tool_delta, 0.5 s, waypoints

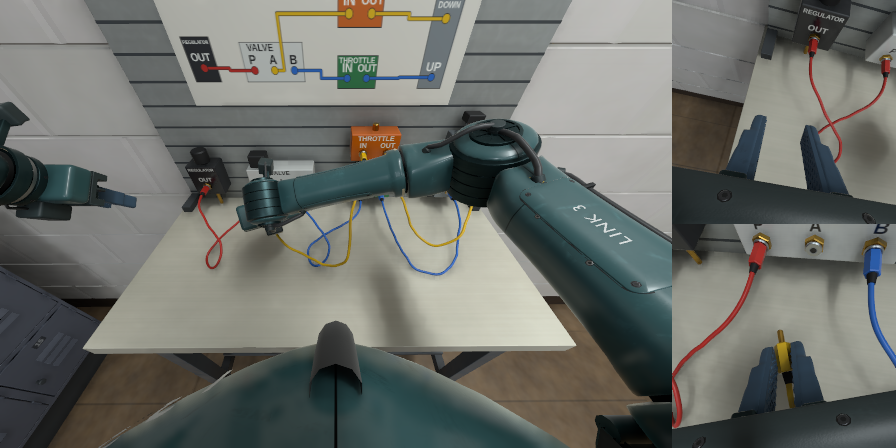R -157 371 396, -24 74 63, 93 -2 38, 15. L -395 254 314, -2 78 63, 100 1 1, 34. Base. Head 0 45. Camera 455, 0 70 71, 100 0 0

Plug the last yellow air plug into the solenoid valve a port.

R538515533471498533485 L500500500 B500500500
